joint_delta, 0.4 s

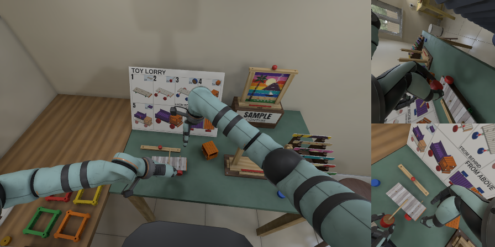R joints 55 5 -41 63 82 -110 83, 452 51 134, -61 12 -78, 79 13 -60, 25, tips 12 13 105, 12 63 105, 5 36 62. L joints 27 53 -63 122 40 -45 -9, 348 102 90, 49 1 -87, -2 100 0, 15, tips 13 -21 105, 13 -58 105, 6 -37 54. Torso joints 359. Base. Head 6 49. Camera 85 10 686, 64 6 -77, 10 -100 0

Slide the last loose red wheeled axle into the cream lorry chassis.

R446501439585353662280490t500506500i500490500m500500500 L516578412463676595430486t501487497i502512497m500499499 B500500500 E501500
